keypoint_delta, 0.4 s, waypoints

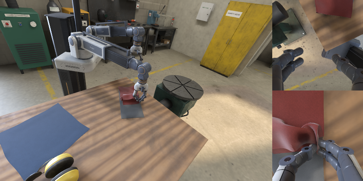R 102 575 670, 2 100 0, 99 -2 16, 0, tips 0 -9 147, 12 7 148, -12 7 148. L 47 437 965, 0 100 0, -98 0 -18, 59, tips 0 39 146, 12 -37 147, -12 -37 147. Camera 609, 8 60 80, 99 -14 0

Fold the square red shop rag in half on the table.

R502482493496500498505500500t500531481i500476487m500475486 L500500500496500499504500500t500501500i500500500m500500500
